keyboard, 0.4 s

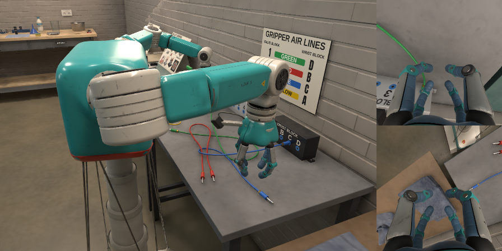R 149 366 532, -1 100 0, 82 1 58, 37, tips 0 -25 124, 25 0 123, 0 25 123, -25 0 123. L 103 518 1457, 7 100 6, -99 6 13, 37, tips 0 25 123, 25 0 123, 0 -25 123, -25 0 123. Base. Camera 614, 0 44 90, 100 0 0

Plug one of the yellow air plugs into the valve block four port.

L> a102 r1 w2 k1 q28 j1 x1
